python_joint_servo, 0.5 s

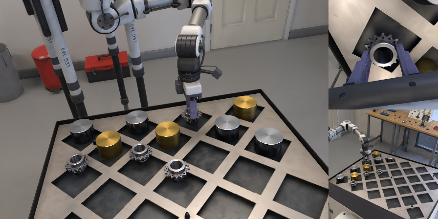R joints -78 93 92 126 91 80 66, 642 88 37, 11 -5 -99, 90 -41 12, 45. Torso joints 682. Base. Camera 1230 -342 676, -66 37 -65, 55 83 -8
arm.servo_j([-1.355, 1.627, 1.607, 2.198, 1.595, 1.398, 1.153])
arm.gripper.move(0.045)
torso.move(0.682)
base.move(0.000, 0.000, 0.000)

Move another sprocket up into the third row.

arm.servo_j([-1.370, 1.672, 1.509, 2.201, 1.500, 1.450, 1.163])
arm.gripper.move(0.035)
torso.move(0.680)
